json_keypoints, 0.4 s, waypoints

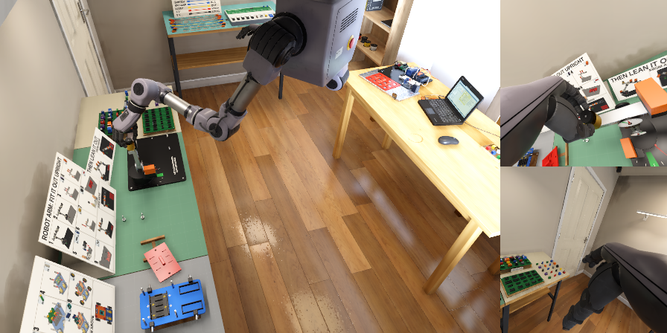R 473 -277 1246, 43 27 -86, 90 -22 38, 96, tips 15 -12 123, 26 105 124, 5 106 125, -16 106 122, -40 102 103. L 548 425 1107, -1 -1 -100, -43 -90 1, 28, tips 15 -26 125, 22 -69 126, 5 -69 126, -13 -70 121, -33 -70 109. Base. Camera -427 1020 1947, 41 -60 -69, -83 -56 0
{"right": {"points": [421.0, -308.9, 1349.8, 420.9, -264.0, 1224.3, 524.9, -290.0, 1268.6], "thumb": [15.0, -12.0, 123.1], "index": [25.9, 105.4, 124.4], "middle": [5.0, 106.2, 125.3], "ring": [-16.1, 106.2, 121.7], "little": [-39.7, 102.0, 103.2]}, "left": {"points": [549.0, 425.9, 1226.5, 537.2, 403.1, 1106.9, 557.9, 446.3, 1106.2], "thumb": [15.1, -25.7, 124.7], "index": [22.4, -68.6, 125.5], "middle": [5.0, -68.7, 125.6], "ring": [-12.8, -69.9, 121.5], "little": [-32.9, -69.9, 109.4]}, "base": [0.0, 0.0, 0.000]}

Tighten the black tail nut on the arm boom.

{"right": {"points": [421.1, -309.1, 1349.7, 421.0, -264.0, 1224.3, 525.0, -289.9, 1268.5]}, "left": {"points": [550.3, 424.6, 1229.1, 555.3, 414.1, 1109.0, 542.8, 435.8, 1109.2], "thumb": [16.0, -37.5, 121.7], "index": [21.6, -60.8, 123.8], "middle": [5.0, -62.6, 124.2], "ring": [-12.4, -60.1, 121.6], "little": [-31.1, -61.3, 109.4]}, "base": [0.0, 0.2, 0.000]}
